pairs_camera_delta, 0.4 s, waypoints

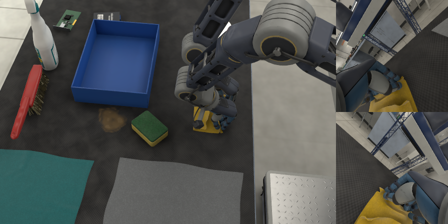R 178 -41 1200, 1 60 80, 94 27 -22, 0, tips 12 30 104, 17 40 105, 3 39 105, -10 38 102. L 162 40 1144, 0 59 80, -99 10 -8, 2, tips 13 -25 104, 18 -39 104, 4 -40 105, -11 -39 102. Camera 953, 1 -59 -80

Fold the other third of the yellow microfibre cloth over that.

R: position x=+0 y=-1 z=-1 grip=+1 thumb thumb_x=+2 thumb_y=+11 thumb_z=-4 index index_x=+0 index_y=-7 index_z=-3 middle middle_x=+0 middle_y=-2 middle_z=-2 ring ring_x=+0 ring_y=+1 ring_z=+0 | L: position x=+1 y=+2 z=+2 rotation rx=+0.0 ry=+0.6 rz=-0.4 grip=-2 thumb thumb_x=+1 thumb_y=-13 thumb_z=-3 index index_x=-1 index_y=+7 index_z=-3 middle middle_x=+0 middle_y=+2 middle_z=-2 ring ring_x=+0 ring_y=+0 ring_z=+0
